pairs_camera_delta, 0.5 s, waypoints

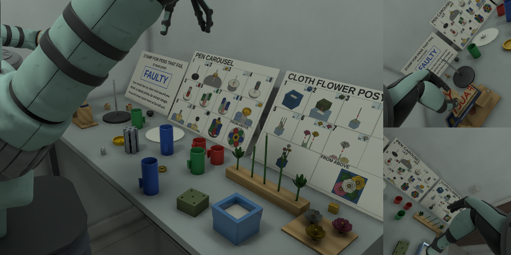R -13 -211 744, 1 92 39, 87 -20 44, 81, tips 13 -10 103, 18 89 104, 3 89 105. L -446 -164 1357, 2 92 38, -86 21 -46, 10, tips 13 -23 104, 14 -53 105, 5 -38 53. Base. Camera 530, -1 -92 -39

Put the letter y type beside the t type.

R: position x=+0 y=+0 z=+0 | L: position x=-37 y=+15 z=+55 rotation rx=+0.3 ry=-8.3 rz=-2.9 grip=-10 thumb thumb_x=+3 thumb_y=-11 thumb_z=-3 index index_x=+1 index_y=+9 index_z=-3 middle middle_x=+0 middle_y=+0 middle_z=+0 | base forward=+0 left=+0 turn_left=+0.0
